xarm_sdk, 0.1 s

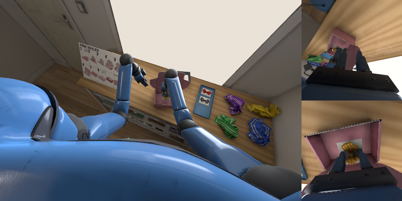R 548 3 93, 0 0 -100, -17 99 0, 41. L 546 168 192, 12 -40 -91, 87 49 -9, 30. Camera 93 16 824, 45 11 -88, 24 -97 0
right.set_servo_cartesian([548.4, 3.2, 93.0, -179.9, -0.1, -170.1])
right.set_gripper_position(367)
left.set_servo_cartesian([545.7, 168.2, 192.3, -174.1, 23.9, 121.6])
left.set_gripper_position(271)

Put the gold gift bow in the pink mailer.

right.set_servo_cartesian([541.9, 26.3, 89.6, -179.9, -0.1, -169.6])
right.set_gripper_position(344)
left.set_servo_cartesian([545.9, 168.2, 192.2, -174.1, 23.9, 121.6])
